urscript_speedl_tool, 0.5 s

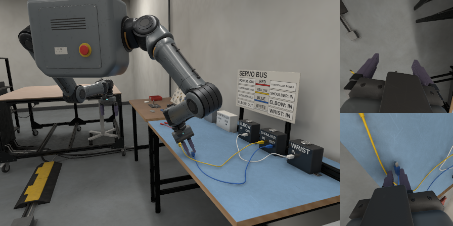R 98 435 1038, 41 91 -3, 90 -41 14, 20. L -432 361 1553, 0 100 0, 98 0 -21, 94. Base. Camera 1263, 0 23 97, 100 1 0

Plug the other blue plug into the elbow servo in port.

speedl(in_tool([0.002, 0.011, 0.025, -0.01, 0.01, 0.01]), a=5) # right
rq_move(207) # right
speedl(in_tool([0.000, 0.000, 0.000, 0.00, 0.00, 0.00]), a=5) # left
rq_move(0) # left
set_base([0.000, 0.000, 0.000])
